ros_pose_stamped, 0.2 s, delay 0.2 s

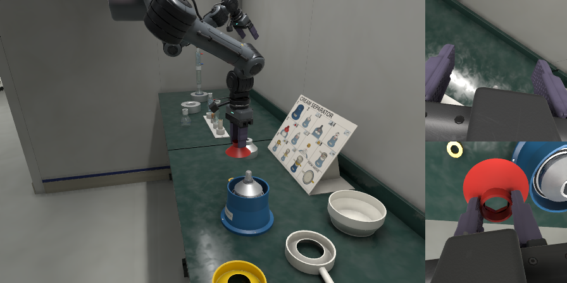R 294 -403 225, 0 0 -100, 26 -96 0, 36. L 574 334 501, 61 25 -75, 40 -92 2, 94. Base. Camera 18 -1290 642, 19 89 -41, 98 -21 -2
right_pose: {position: {x: 0.2944, y: -0.4026, z: 0.2253}, orientation: {x: -0.991, y: -0.134, z: 0.001, w: 0.000}}
right_gripper: {position: 0.0363}
left_pose: {position: {x: 0.5736, y: 0.3343, z: 0.5012}, orientation: {x: -0.916, y: -0.192, z: -0.346, w: 0.063}}
left_gripper: {position: 0.0940}
base: {forward: 0.0000, left: 0.0000, turn_left: 0.000}

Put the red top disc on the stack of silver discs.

right_pose: {position: {x: 0.2929, y: -0.4761, z: 0.2364}, orientation: {x: -0.986, y: -0.166, z: 0.002, w: 0.000}}
right_gripper: {position: 0.0324}
base: {forward: 0.0000, left: -0.0001, turn_left: 0.000}
